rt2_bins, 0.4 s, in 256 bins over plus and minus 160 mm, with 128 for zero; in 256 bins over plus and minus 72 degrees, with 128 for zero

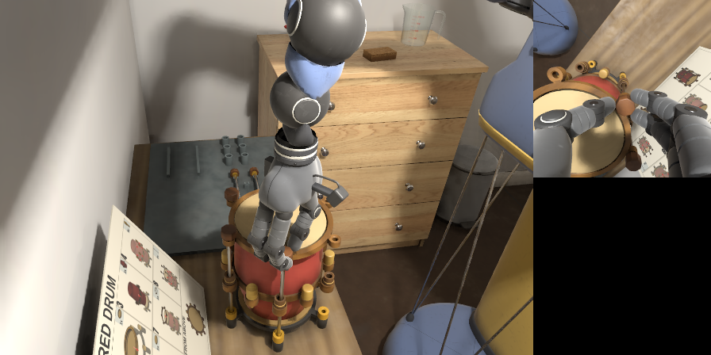R 735 178 274, 1 1 -100, 79 61 1, 20, tips 0 -21 176, 15 20 178, -15 23 178. Base. Camera 889 672 782, -19 -79 -58, -98 21 3

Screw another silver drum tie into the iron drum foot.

0 128 128 129 128 128 128 201 128 124 128 128 133 128 128 131 128 128 128 128
